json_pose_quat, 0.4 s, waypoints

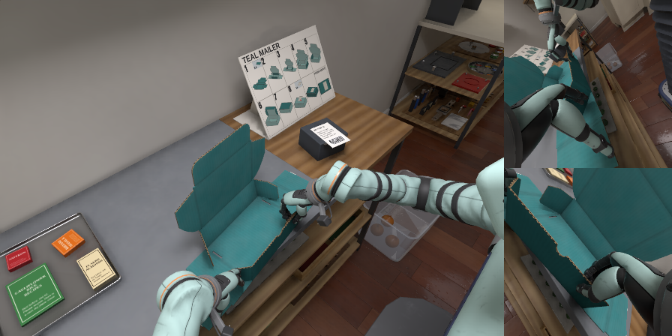R 470 -107 904, -2 -1 -100, 97 25 -2, 3, tips 15 32 103, 18 49 104, 5 46 104. L 429 152 888, 0 1 -100, -30 96 1, 81, tips 13 11 103, 18 -89 104, 4 -88 105. Base. Camera 170 331 1575, 52 -51 -68, -70 -72 0
{"right": {"position": [0.470, -0.107, 0.904], "rotation": [0.003, -0.613, -0.790, 0.008], "gripper": 0.003, "thumb": [0.015, 0.032, 0.103], "index": [0.018, 0.049, 0.104], "middle": [0.005, 0.046, 0.104]}, "left": {"position": [0.429, 0.152, 0.888], "rotation": [0.001, 0.150, -0.989, -0.003], "gripper": 0.081, "thumb": [0.013, 0.011, 0.103], "index": [0.018, -0.089, 0.104], "middle": [0.004, -0.088, 0.105]}, "base": [0.000, 0.000, 0.000]}

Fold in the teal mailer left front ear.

{"right": {"position": [0.469, -0.106, 0.898], "rotation": [0.005, -0.613, -0.790, 0.010], "gripper": 0.000, "thumb": [0.015, 0.056, 0.092], "index": [0.016, 0.040, 0.100], "middle": [0.004, 0.032, 0.095]}, "left": {"position": [0.449, 0.122, 0.886], "rotation": [-0.001, 0.182, -0.983, -0.004], "thumb": [0.013, 0.010, 0.103], "index": [0.018, -0.090, 0.104], "middle": [0.003, -0.089, 0.105]}}
